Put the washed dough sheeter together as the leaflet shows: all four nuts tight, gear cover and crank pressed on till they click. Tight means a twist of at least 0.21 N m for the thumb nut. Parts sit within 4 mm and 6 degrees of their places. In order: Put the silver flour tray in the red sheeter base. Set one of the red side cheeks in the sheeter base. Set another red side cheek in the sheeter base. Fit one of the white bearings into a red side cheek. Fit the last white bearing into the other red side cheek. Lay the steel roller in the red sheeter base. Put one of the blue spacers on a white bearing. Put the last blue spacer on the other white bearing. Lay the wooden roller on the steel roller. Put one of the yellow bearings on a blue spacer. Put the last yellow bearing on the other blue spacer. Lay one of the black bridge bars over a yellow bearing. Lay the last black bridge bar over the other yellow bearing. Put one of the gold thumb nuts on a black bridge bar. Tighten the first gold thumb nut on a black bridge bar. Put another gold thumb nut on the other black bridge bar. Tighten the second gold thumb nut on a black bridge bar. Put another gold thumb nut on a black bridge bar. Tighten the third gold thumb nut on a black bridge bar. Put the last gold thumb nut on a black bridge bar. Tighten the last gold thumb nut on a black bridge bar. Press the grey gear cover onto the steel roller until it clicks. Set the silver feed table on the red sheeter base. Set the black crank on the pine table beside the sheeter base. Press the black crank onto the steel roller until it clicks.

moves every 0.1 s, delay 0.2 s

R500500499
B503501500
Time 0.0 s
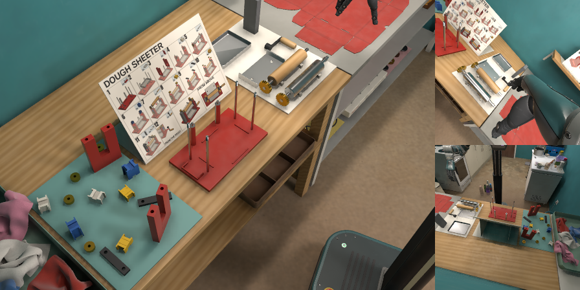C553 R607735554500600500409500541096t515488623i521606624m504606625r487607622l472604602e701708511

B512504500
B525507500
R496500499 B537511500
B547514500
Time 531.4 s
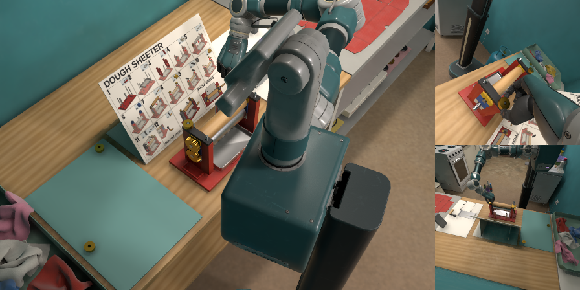C553 R512758505500600500465500406012t512528625i518565625m506545570r490542562l478541556e571676481

Rt501495499i499503499
Rt498497500i503502500
Rt491500500i509499500
Rt486505500i514495500
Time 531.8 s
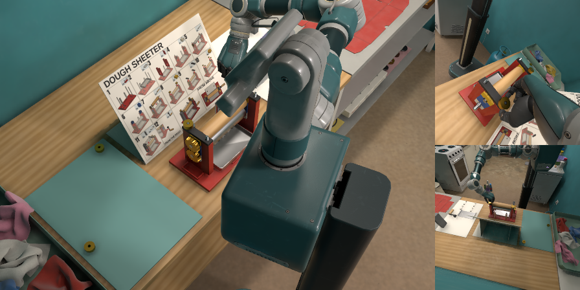C553 R512758505500600500465501406018t514524624i515568624m506545570r490542562l478541556e571676481

Rt485508500i513492500
Rt492508500i507492500
Rt501509500i500492499
Rt507510500i494490498
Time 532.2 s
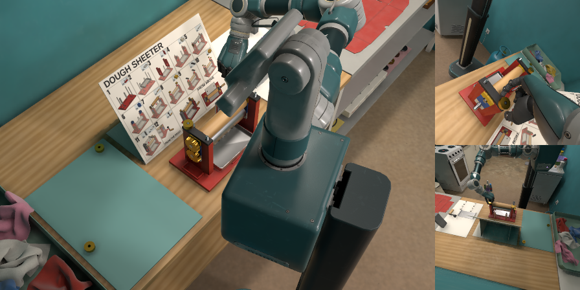C553 R512758505500600500465501406011t498528624i531563624m506545570r490542562l478541556e571676481

Rt508510499i493490497
Rt508505500i494492498
Rt509505499i495493497
Rt510505499i495493497
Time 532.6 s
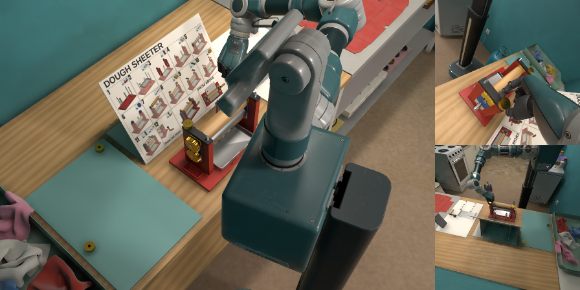C553 R512758505500600500465500406003t500534624i529559625m506545570r490542562l478541556e571676481

Rt510505499i494493497
Rt511506498i493493496
Rt511506498i493493497
Rt510508498i493492497
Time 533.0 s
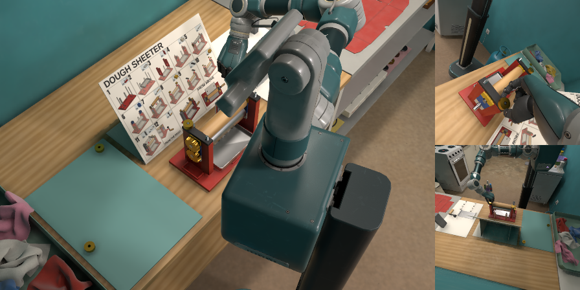C553 R512758505500600500465500406008t505530624i526562625m506545570r490542562l478541556e571676481

Rt509509498i495491497
Rt507510497
Rt502498499i498501499
Rt501495499i499504499
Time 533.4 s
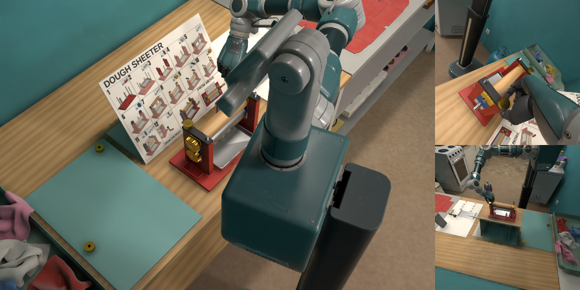C553 R512758505500600500465500406013t514527625i516565625m506545570r490542562l478541556e571676481

Rt499496500i501504500
Rt493498500i506502500
Rt487503500i512497500
Rt485507500i514493500
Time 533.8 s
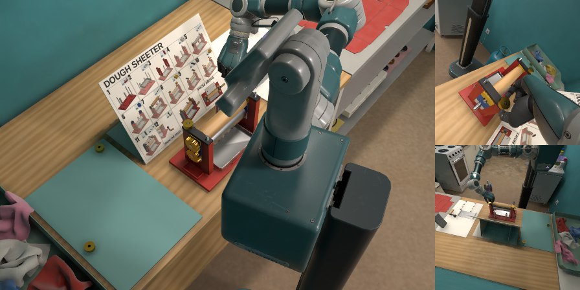C553 R512758505500600500465501406019t514523624i516569624m506545570r490542562l478541556e571676481

Rt490508500i510492500
Rt498509500i503492499
Rt505510499i497491498
Rt508510499i494490497
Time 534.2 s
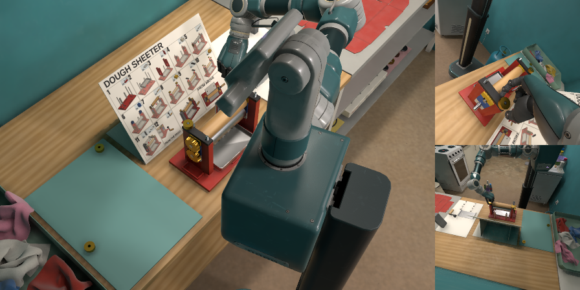C553 R512758505500600500465501406009t498530624i532562624m506545570r490542562l478541556e571676481

Rt508505500i494492498
Rt508504500i494493498
Rt509504500i494494498
Rt510505499i494494497
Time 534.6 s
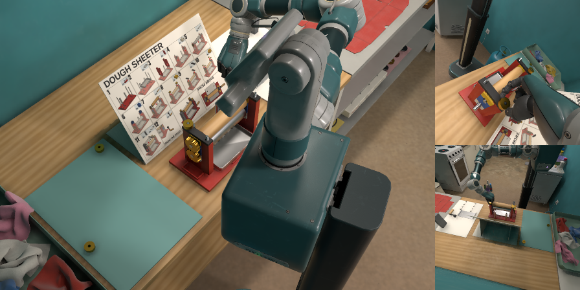C553 R512758505500600500465500406003t501534624i529559624m506545570r490542562l478541556e571676481

Rt510505498i493494497
Rt511506498i493493497
Rt511507498i494492497
Rt510509498i495491497
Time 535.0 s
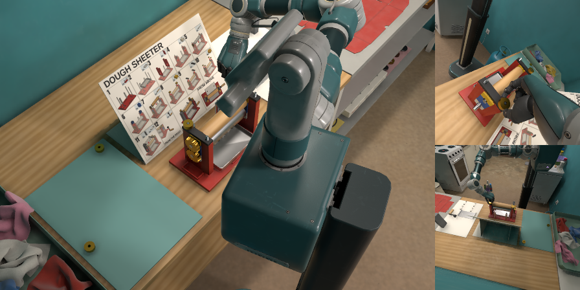C553 R512758505500600500465500406010t506529624i523563625m506545570r490542562l478541556e571676481

hold
Rt503499499i497501499
Rt502497499i499504499
Rt501496500i499504500
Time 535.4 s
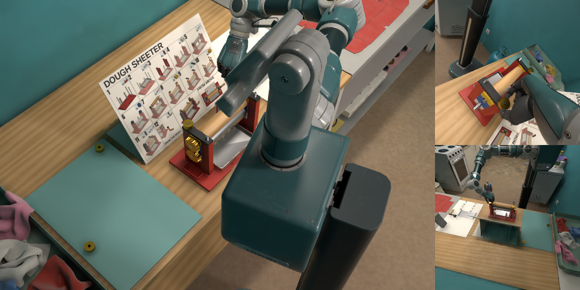C553 R512758505500600500465500406013t513527625i516565624m506545570r490542562l478541556e571676481

Rt497497500i504502500
Rt490501500i510499500
Rt485505500i514495500
Rt486508500i512493500
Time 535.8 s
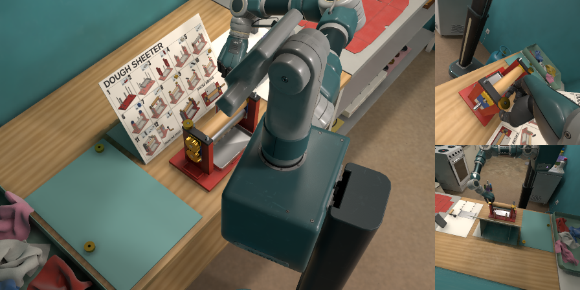C553 R512758505500600500465501406019t512523624i518569624m506545570r490542562l478541556e571676481

Rt494508500i506492500
Rt503510500i499491499
Rt508511499i494490498
Rt509507500
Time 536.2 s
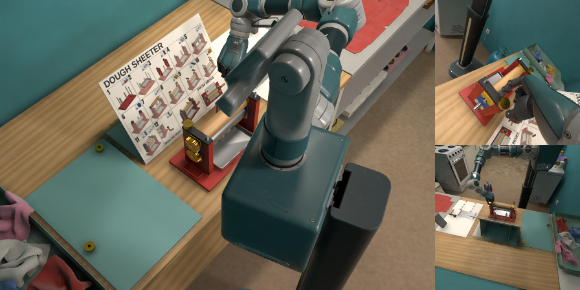C553 R512758505500600500465501406007t498531624i532560624m506545570r490542562l478541556e571676481

hold
Rt509505499i495493497
Rt510504499i494493497
Rt511504499i493494497
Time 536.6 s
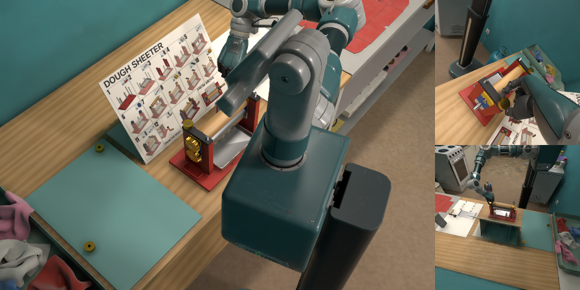C553 R512758505500600500465500406003t501534625i529559625m506545570r490542562l478541556e571676481

Rt511505498i493493497
Rt511507498i493493497
Rt511508498i494492497
Rt510509498i495491497
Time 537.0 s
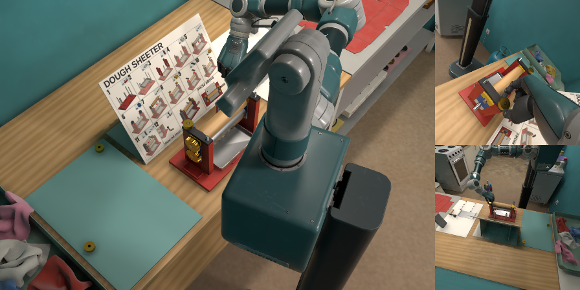C553 R512758505500600500465500406010t506529624i523563625m506545570r490542562l478541556e571676481

Rt506500499i496500499
Rt504498499i498502499
Rt502496500i499504500
Rt499497500i502503500
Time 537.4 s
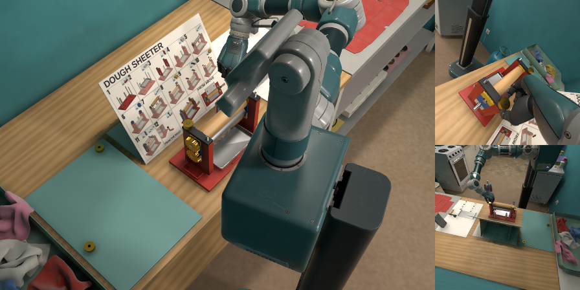C553 R512758505500600500465500406014t513526624i516566624m506545570r490542562l478541556e571676481

Rt492499500i507501500
Rt487503500i513496500
Rt485507500i514493500
Rt491508500i509492500
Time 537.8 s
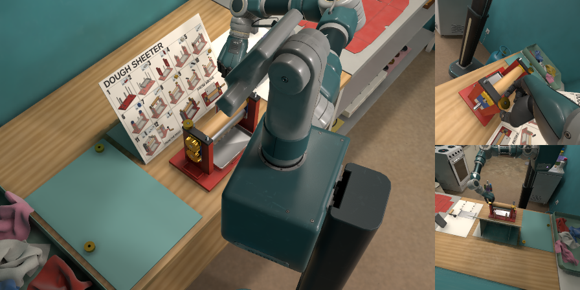C553 R512758505500600500465501406018t509523624i521568624m506545570r490542562l478541556e571676481

Rt499509500i501492499
Rt506510500i495491498
Rt508510499i493490497
Rt508505500i495492498
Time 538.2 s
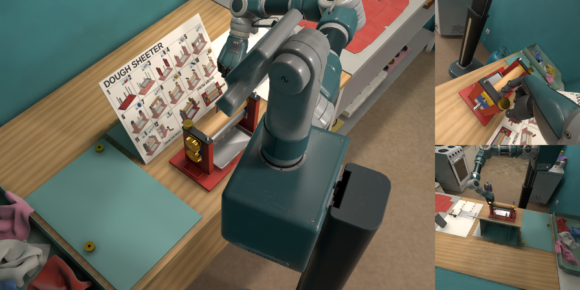C553 R512758505500600500465500406004t499533624i531559624m506545570r490542562l478541556e571676481

Rt508505499i495493497
Rt509504499i494494497
Rt510504499i493494497
Rt511504499i493494497
Rt512505498i493493497
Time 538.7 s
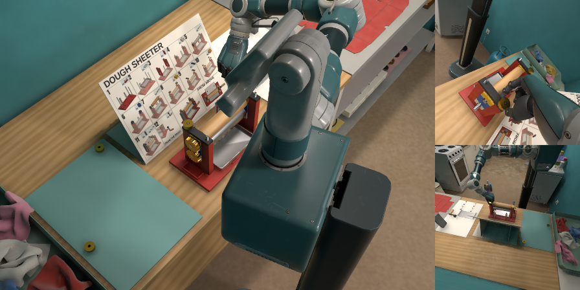C553 R512758505500600500465500406004t501534624i528560624m506545570r490542562l478541556e571676481

Rt513506498i494493497
R499499499t513508498i495492497
hold
Rt508507499i498493498
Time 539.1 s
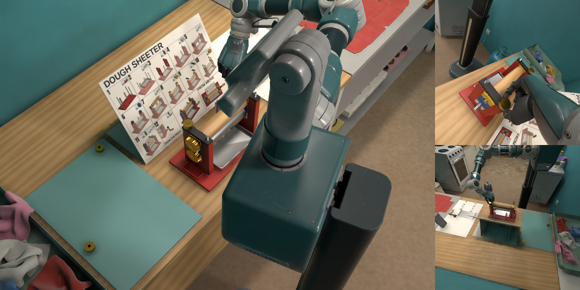C553 R512758505500600500465500406011t506529624i520564624m506545570r490542562l478541556e571676481

Rt506501500i498499499
Rt506495500i498504499
Ri499504500
hold
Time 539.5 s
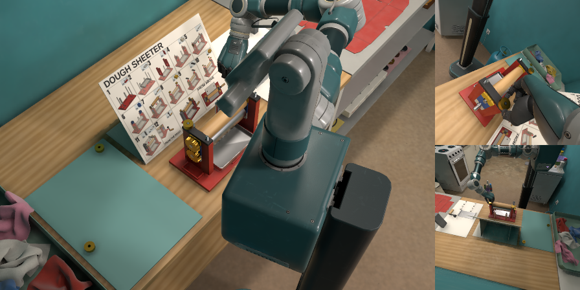C553 R512758505500600500466500406013t509527624i516565624m506545570r490542562l478541556e571676481

Rt501498500
hold
R501500498t500501500
Rt500501500m500500501r500499501l500499501
Ri499501501m500500502r500498503l501498503
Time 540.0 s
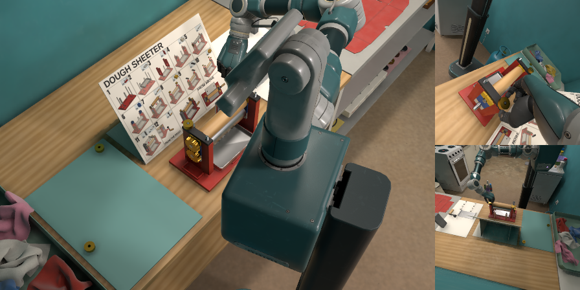C553 R512758505500600500465501406020t515523624i515569624m506545570r490542562l478541556e571676481

Rr500498503
Rt500499501i500501501m500499504r500500502
R502498498r500500501l500500501
Rt500503500i500496500
R502498499t500506500i500494500
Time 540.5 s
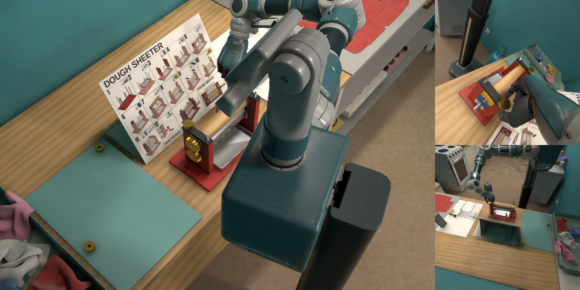C553 R512759505500600500465500406020t515523624i515571626m507544572r490540565l479539559e571676481

Rt500506500i500494500
Rt500502499i500497499
Rt502516495i503482494m500500498r500500499l500500499
Rt503530489i505469487m500500497r500500497l500500497
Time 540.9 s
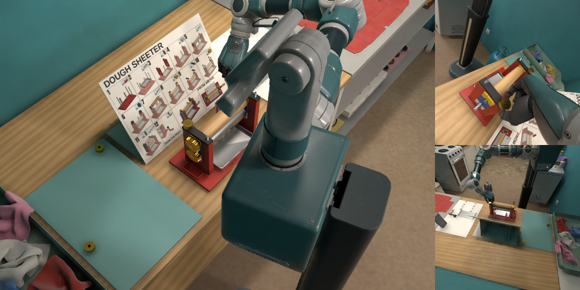C553 R512758505500600500465500406015t515526624i515567626m507544575r490540566l479539559e571675481

Rt505537484i507463482m500500497l501500497
Rm500500497r500500497
Rt505536484m500500497r500500497l501501498
Rm500500497l500500498
Rt507536484m500500497r500500497l500500498
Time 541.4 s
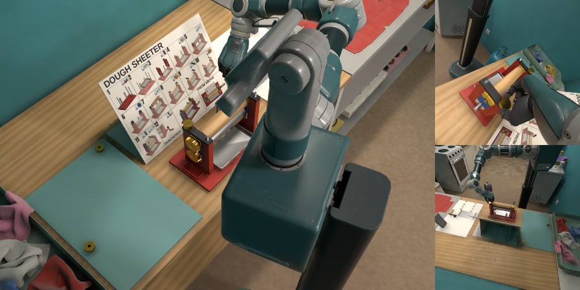C553 R512758505500600500465500406012t513528624i516565625m507544571r490540562l479539556e571675481

Rm500500497r500500497l500500498
hold
Rt508536484m500500497r499501498l500501498
R500498499500502500500
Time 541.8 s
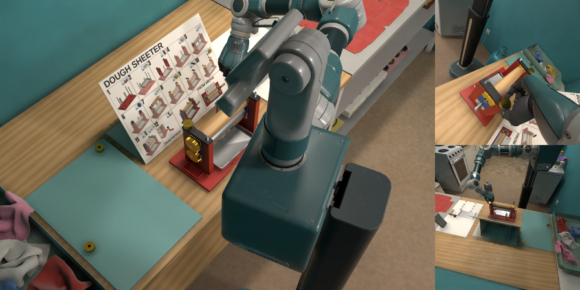C553 R512758505500600500465500406012t513528624i515565625m507544567r491540559l479539553e571675481

R500498499500505500500
R500498499500508500500m500501498r500501499l500501499
R499498499500509500500
R499499499500508500500
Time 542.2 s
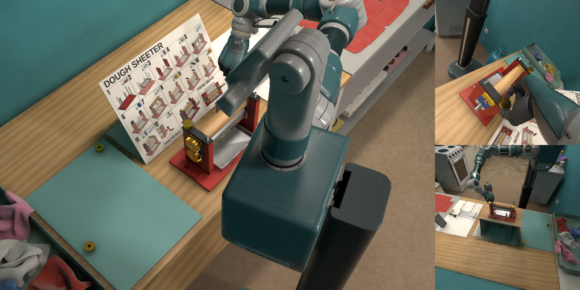C553 R513758505501600500462500408012t513528624i515565625m507544564r490541557l479540552e571675480

R499499500501508500500r500501499l500501499
R498499500501508500500
R498499500501508501500
R498499501500509501500
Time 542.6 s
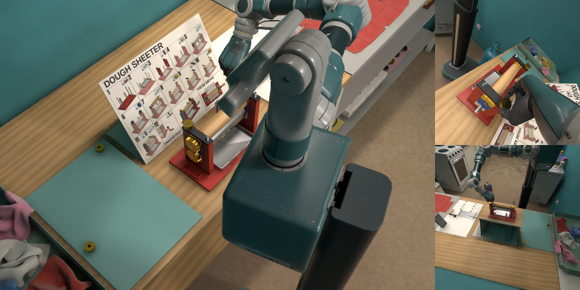C553 R513758505501600500452501412011t516529624i516565625m507545563r490542556l478542551e572673480

R498499501500509500500
R498499501500509500500
R498499501501508500500
R498498501501508501500
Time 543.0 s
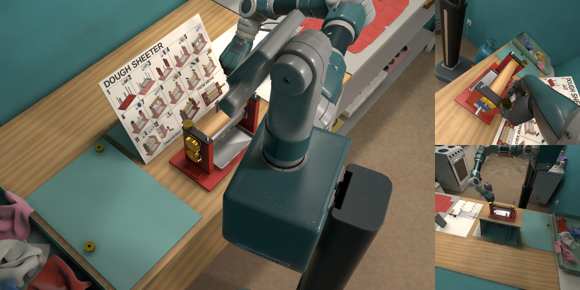C553 R513758505501600500443501418011t514529624i516565625m507545563r490542556l478542551e574671479

R498499501501509501500
R498499501501509501500
R498498501501509500500
R497499501500508500500
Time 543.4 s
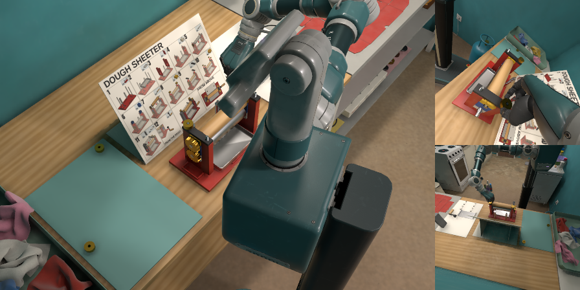C553 R513758505501600500435500424011t513529624i516565625m507545563r490542556l478542551e575669478

R497499502500509500500
R498499502501507501500t510535484i506466483r500501500
R498499502501506501500
R498499502501504500500
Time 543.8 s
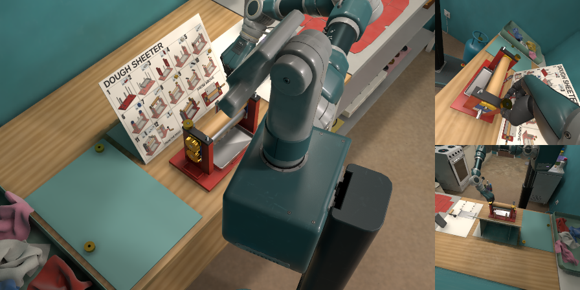C553 R513758504501600499428500431011t512529623i516564625m507545563r490542556l478542551e576667478

R498499502501504500500
R498498502501504500500
hold
R498499502501504500500
